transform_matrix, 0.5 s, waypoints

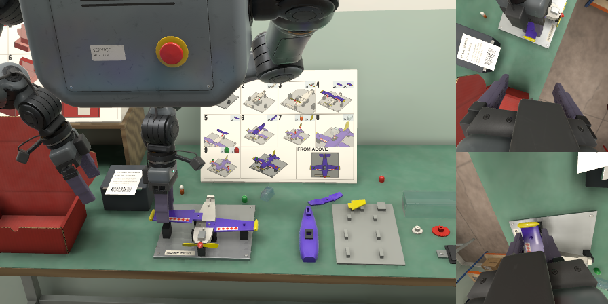R 253 74 871, -23 1 -97, 97 -2 -23, 40. L 206 225 983, 6 -34 -94, -99 -17 0, 94. Base. Camera -936 -234 1737, 86 11 -50, 9 -99 -5
right matrix: 0.025 0.972 -0.234 0.253 1.000 -0.023 0.009 0.074 0.003 -0.234 -0.972 0.871; gripper: 0.040
left matrix: 0.159 -0.985 0.059 0.206 -0.927 -0.170 -0.336 0.225 0.341 -0.001 -0.940 0.983; gripper: 0.094
base: 0.000 0.000 0.000

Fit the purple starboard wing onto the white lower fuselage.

right matrix: 0.030 0.972 -0.232 0.254 1.000 -0.027 0.012 0.073 0.006 -0.232 -0.973 0.865; gripper: 0.024
left matrix: 0.159 -0.985 0.059 0.207 -0.926 -0.170 -0.337 0.224 0.342 -0.001 -0.940 0.983
